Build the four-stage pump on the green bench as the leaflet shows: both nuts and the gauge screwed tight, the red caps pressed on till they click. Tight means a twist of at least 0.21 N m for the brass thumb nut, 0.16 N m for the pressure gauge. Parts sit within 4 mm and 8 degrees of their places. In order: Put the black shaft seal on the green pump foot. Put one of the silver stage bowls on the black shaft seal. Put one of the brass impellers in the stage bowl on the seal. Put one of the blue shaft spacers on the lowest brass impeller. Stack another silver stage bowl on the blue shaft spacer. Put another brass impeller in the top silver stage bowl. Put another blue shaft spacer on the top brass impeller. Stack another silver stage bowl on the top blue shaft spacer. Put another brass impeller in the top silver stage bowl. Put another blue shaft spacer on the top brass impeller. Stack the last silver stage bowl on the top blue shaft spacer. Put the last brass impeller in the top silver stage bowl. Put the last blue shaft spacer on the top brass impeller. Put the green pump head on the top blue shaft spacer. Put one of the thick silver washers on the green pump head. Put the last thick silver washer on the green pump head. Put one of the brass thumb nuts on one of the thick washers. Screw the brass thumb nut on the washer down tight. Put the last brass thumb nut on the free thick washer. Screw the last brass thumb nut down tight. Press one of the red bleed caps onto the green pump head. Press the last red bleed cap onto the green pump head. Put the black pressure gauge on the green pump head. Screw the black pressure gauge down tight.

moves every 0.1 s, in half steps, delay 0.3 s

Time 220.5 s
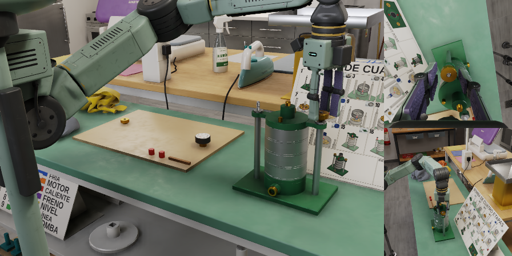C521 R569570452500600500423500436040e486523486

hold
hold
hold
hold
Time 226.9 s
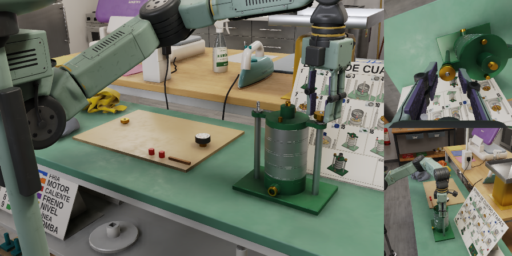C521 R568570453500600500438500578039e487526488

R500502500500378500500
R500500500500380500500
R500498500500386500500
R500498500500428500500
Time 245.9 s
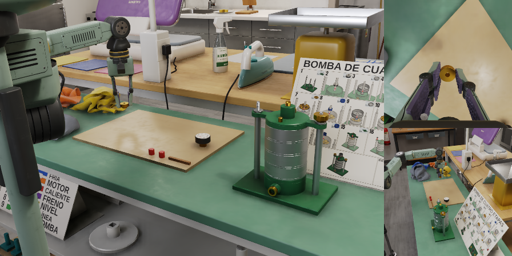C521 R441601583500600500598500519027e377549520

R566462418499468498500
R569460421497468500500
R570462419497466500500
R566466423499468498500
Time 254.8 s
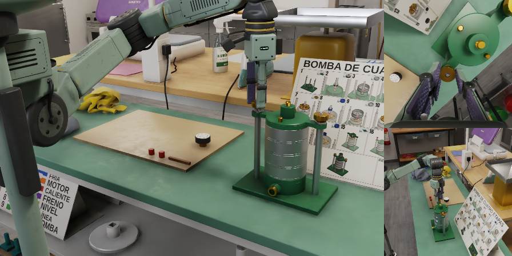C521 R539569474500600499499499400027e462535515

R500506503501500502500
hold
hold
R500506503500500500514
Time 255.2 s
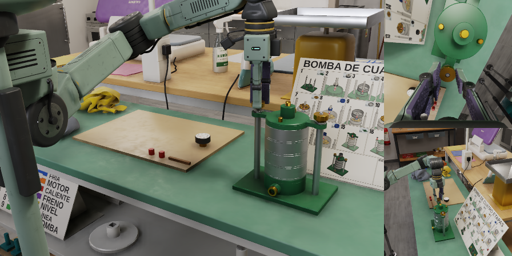C521 R538570474501600500470500405027e463537516

R500506503501500502512
hold
hold
hold
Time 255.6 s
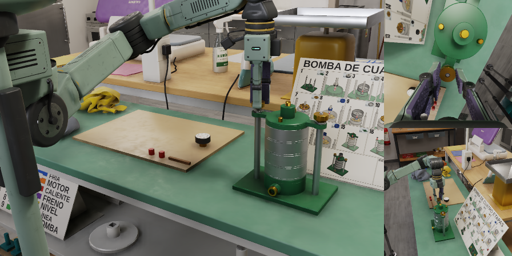C521 R538570474500600500470500405027e463537516

hold
R500500500500492500500
R500500500500452500500
R500500500500408500500
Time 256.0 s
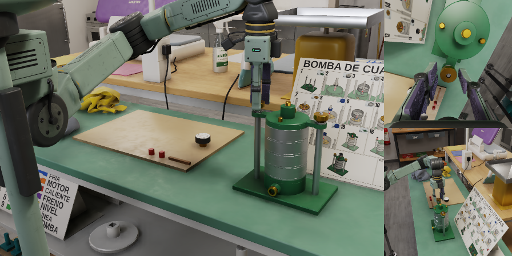C521 R538570474500600500470500405040e463537516

R498500501500388500500
R500500500500382497500
R500500500502382499500
R500500500500384500500e485460489
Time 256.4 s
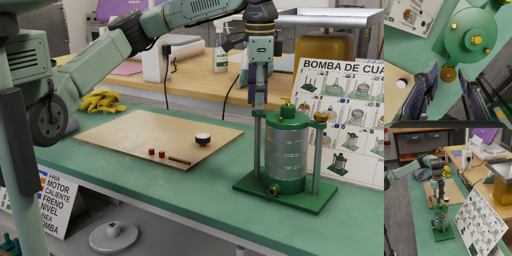C521 R538570474499600500504500400040e462534515

R501500502499382498500e490480495
R501500502499380498500e496494498
R500500503500380500500e503508503
R498500501500380500500
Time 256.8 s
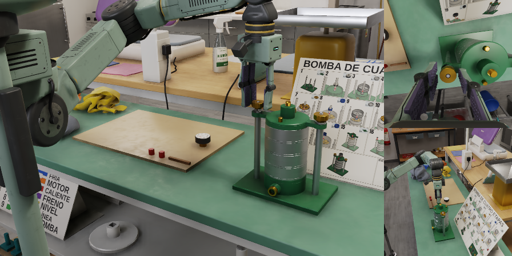C521 R538570474500600501579500439040e459527513

R500500500500382500500e498500501
R501500502500382500500e500502500
R500502500499382498500e503510503
R500502500500382500500
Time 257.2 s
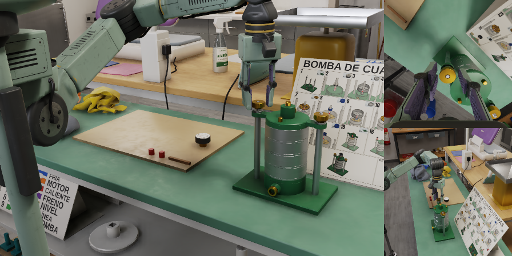C521 R538570474500600500597500523040e459526513

R499500498500382500500e501502502
R500500500500382500500e500500500
R500502500500380500500e501506502
R498500501500378500500e499496498
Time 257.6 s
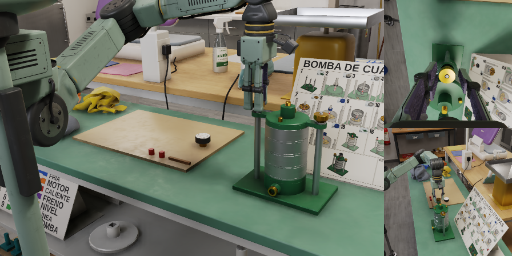C521 R539571475500600500544500590040e459526513

R500498497500380500500e501504502
R500500500500380500500e499496498
R502502499500380500500e503504500
R500500500500380500500e499496498
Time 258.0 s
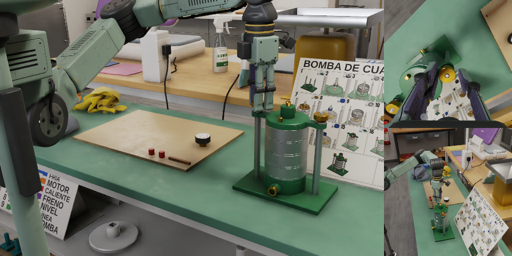C521 R538571474500600500459500591040e459527513

R500498500500382500500e503504500
R501498502500382500500
R502500499500382500500e493478492
R500500500500386500500e497492497
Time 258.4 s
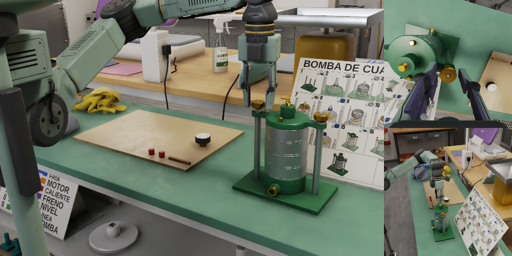C521 R539571474500600500404500527040e459526513

R500500500500428500500e503508503
R501500502500474500476
hold
R499500498
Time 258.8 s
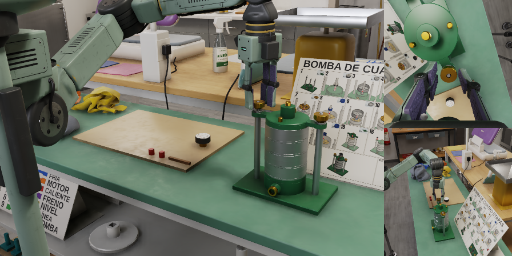C521 R539570474500600500417500445040e458524513

hold
hold
hold
hold
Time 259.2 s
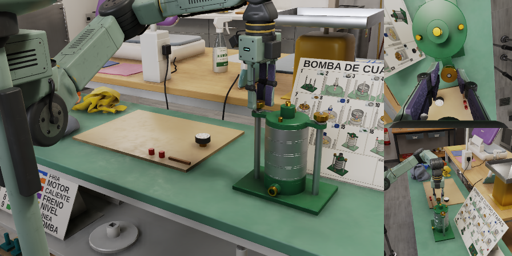C521 R539570474500600500424500435029e458525513

hold
R501500502500508500500
R501500502500548500500
R501500502500594500500
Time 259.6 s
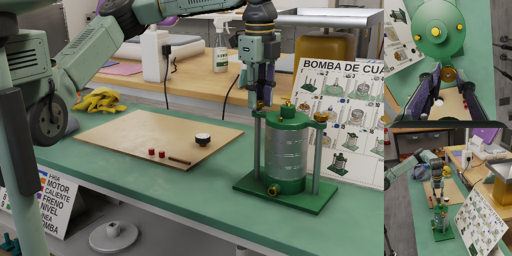C521 R538570474500600500424500435027e458525513

R501500502500618500500
R501500502500620500500e515542511
R501500502500620500500
R501500502500620500500
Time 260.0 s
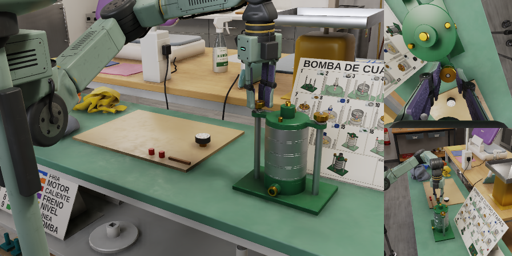C521 R538570474500600500406500466027e459528514

R501500502500620500500e501504502
R501500502500620500500
R501500502500620500500e497494500
R501500502500618500500
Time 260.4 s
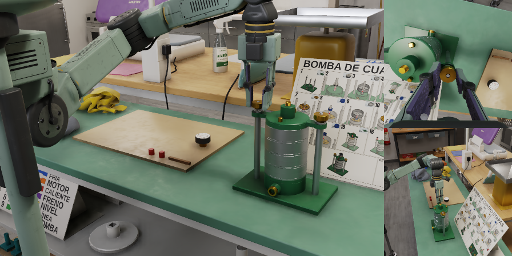C521 R538570474500600500414500551027e463536515

R500502503500620500500e500500500
R500502503500622500500e497496500
R500502503500622500500
R501502502500622500500e499496498
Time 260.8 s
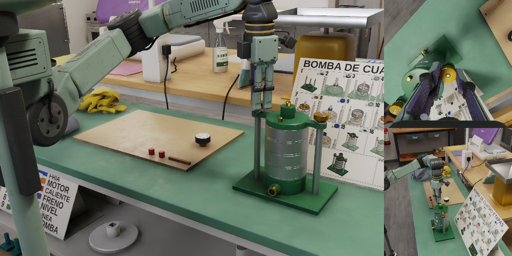C521 R538570474500600500474500597027e463536516

R501502502500620500500
R500502503500620500500e494490500
R500502503500618500500
R500502503500620500500e501504502
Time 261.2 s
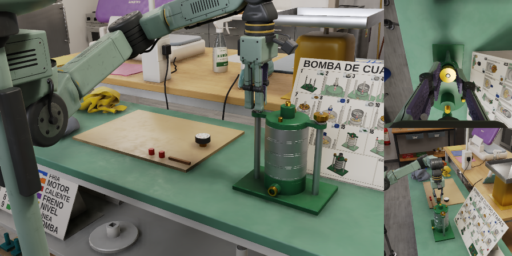C521 R538570474500600500567500574027e463536516

R501502502500620500500e499496498
R501502502502620499500
R501502502502620499500e497496500
R501502502500622500500
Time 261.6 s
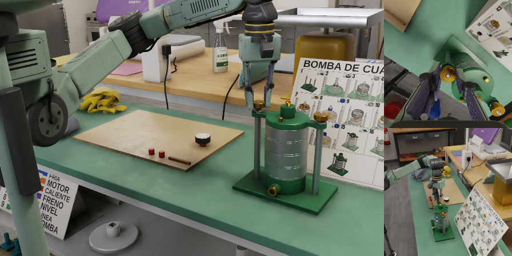C521 R538570474500600500600500494027e463536516

R501502502500620500500e499494498
R501502502500618500500e497494500
R501502502500620500500
R501502502500614500500
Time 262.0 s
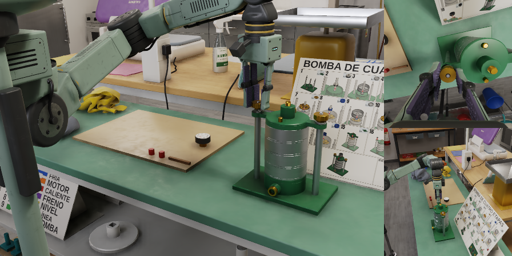C521 R538571474500600500558500418027e463536516

R501502502500570500500
R501502502500528500500
hold
hold
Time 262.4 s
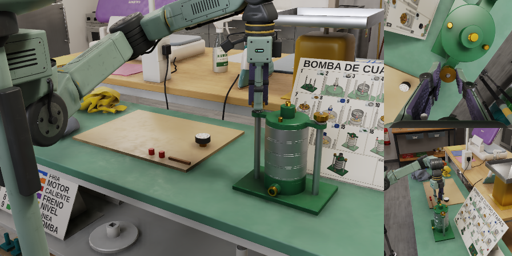C521 R538571474500600500476500403027e464538516

R501502502500498500515
R501502502500498500512
hold
hold
